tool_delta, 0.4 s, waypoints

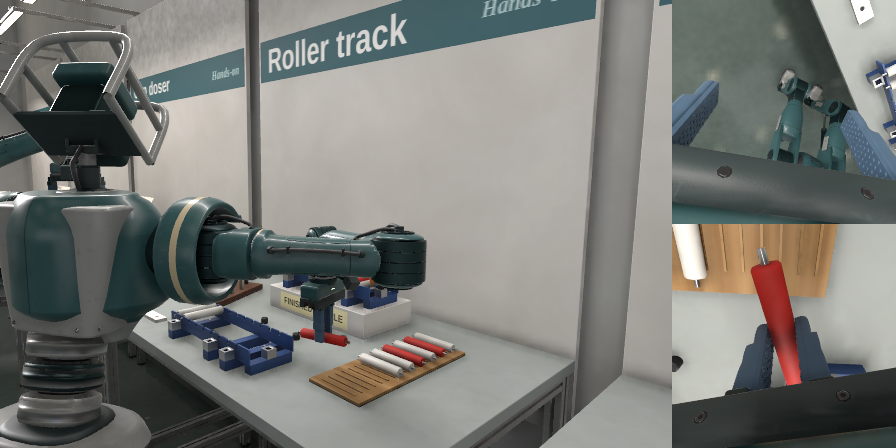R -26 378 1025, 1 100 0, -51 0 -86, 21. L -680 130 1277, 1 100 0, 100 -1 0, 110. Base. Camera 468, 0 13 99, 100 -1 0

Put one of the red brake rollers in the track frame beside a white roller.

R361486490500499446479 L500500500 B500500500
